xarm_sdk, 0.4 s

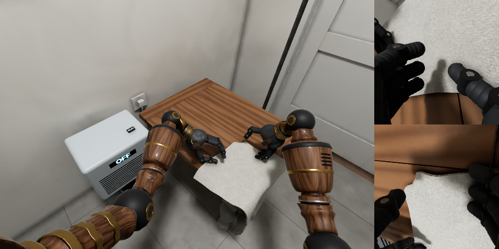R 626 -250 489, 31 31 -90, -63 -64 -44, 70, tips 0 -45 145, 23 43 146, 0 43 147, -23 43 147. L 565 -96 482, -30 -79 -53, -38 61 -70, 25, tips 0 22 145, 23 -21 146, 0 -21 146, -23 -21 146. Head 3 46. Camera 130 4 1104, 70 3 -72, 5 -100 0
right.set_servo_cartesian([626.4, -250.4, 488.8, -154.1, 0.0, -44.8])
right.set_gripper_position(472)
right.move_thumb(0.0, -44.6, 145.1)
right.move_index(23.0, 42.6, 146.3)
right.move_middle(0.0, 43.2, 146.7)
right.move_ring(-23.0, 43.1, 146.8)
left.set_servo_cartesian([564.6, -96.1, 482.1, -127.5, -28.8, 179.6])
left.set_gripper_position(172)
left.move_thumb(0.0, 22.1, 145.0)
left.move_index(23.0, -21.3, 146.2)
left.move_middle(0.0, -21.0, 146.4)
left.move_ring(-23.0, -21.2, 146.2)
head.move(2.8, 45.7)

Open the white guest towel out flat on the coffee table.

right.set_servo_cartesian([628.0, -247.6, 483.9, -157.7, -0.1, -43.8])
right.set_gripper_position(486)
right.move_thumb(0.0, -46.6, 145.1)
right.move_index(23.0, 45.8, 146.8)
right.move_middle(0.0, 44.2, 146.8)
right.move_ring(-23.0, 49.1, 146.6)
left.set_servo_cartesian([564.1, -96.3, 479.8, -127.6, -29.0, 179.7])
left.set_gripper_position(216)
left.move_thumb(0.0, 28.7, 146.4)
left.move_index(23.0, -21.2, 146.2)
left.move_middle(0.0, -21.6, 146.6)
left.move_ring(-23.0, -21.1, 146.3)
